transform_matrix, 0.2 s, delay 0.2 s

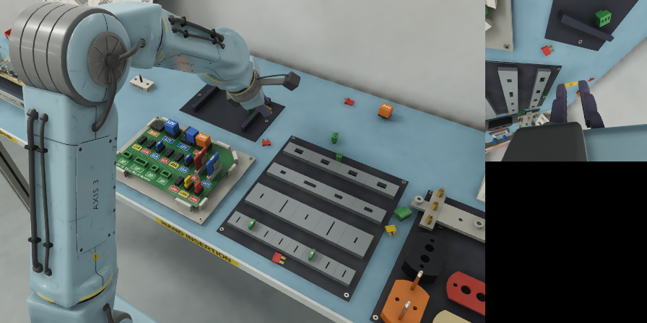R 608 29 96, 45 -20 -87, 77 59 26, 18. Camera 12 -327 703, 55 39 -74, 53 -84 -5
matrix: -0.462 0.766 0.446 0.608 0.786 0.587 -0.195 0.029 -0.412 0.261 -0.873 0.096; gripper: 0.018

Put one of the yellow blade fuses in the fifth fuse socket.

matrix: -0.255 0.950 0.182 0.509 0.936 0.195 0.291 0.097 0.241 0.245 -0.939 0.096; gripper: 0.000
